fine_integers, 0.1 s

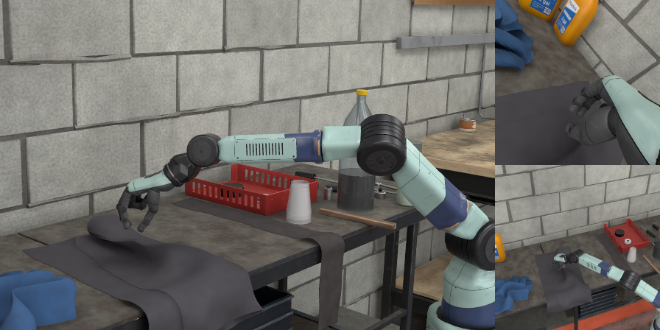R 817 -6 1013, 23 -2 -97, 95 -18 23, 16, tips 15 31 125, 24 61 126, 6 62 125, -10 40 66, -22 39 60. Camera 687 1647 1524, -7 -97 -22, -100 7 2
81716,-622,101346,22842,18890,2471,1550,1538,3122,12454,2388,6147,12573,635,6197,12501,-957,3988,6588,-2154,3920,5955

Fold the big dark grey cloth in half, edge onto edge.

73992,-971,101304,24319,18222,1472,1536,1536,3110,12447,2390,6142,12574,634,6212,12507,-957,3988,6595,-2050,3920,5964
